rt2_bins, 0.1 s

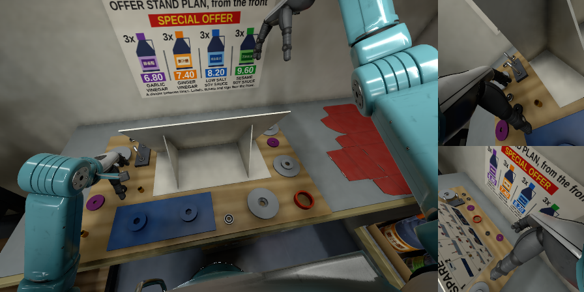R 579 -232 361, -33 15 -93, 90 34 -26, 96, tips 15 -12 123, 21 106 124, 4 106 125. L 422 238 93, 0 0 -100, -99 -17 0, 96, tips 15 12 123, 24 -105 124, 6 -106 125. Base. Camera 130 -13 526, 65 -11 -75, -16 -99 0

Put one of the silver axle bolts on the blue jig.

0 128 128 128 128 128 128 0 128 128 128 128 128 128 128 128 128 132 128 133 128 128 119 0 128 126 129 129 133 129 128 130 128 128 128 128
